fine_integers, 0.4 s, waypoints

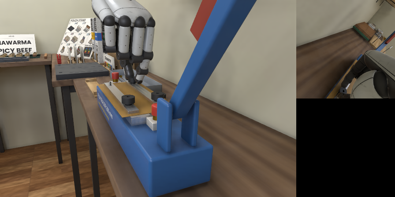R 577 -27 103, 0 0 -100, 23 -97 0, 5, tips 21 48 176, 23 84 179, 9 64 89, -14 61 79, -31 59 72. Base. Camera 411 -507 205, 37 88 -31, 92 -39 0
57650,-2680,10280,-31185,-3697,-58,510,2140,4792,17611,2337,8449,17868,944,6415,8905,-1426,6094,7947,-3082,5927,7225,0,0,0

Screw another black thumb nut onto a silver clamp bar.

57648,-2602,10221,-31378,-1087,-111,0,2832,6297,17215,2537,6592,17272,942,6416,8893,-1467,6109,7919,-2998,5871,7292,5,-5,-1
